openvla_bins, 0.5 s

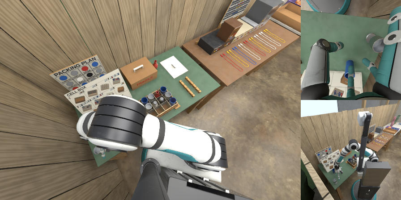R -296 261 780, 0 42 91, -96 -24 11, 69, tips 0 -43 146, 113 -36 129, 25 34 146, -25 34 147, -113 -36 129. Base. Camera 965, 0 -43 -90

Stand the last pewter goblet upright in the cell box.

75 180 115 129 137 146 111 128 128 128 128 128 128 128 128 128 128 128 128 128 128 128 128 128 128
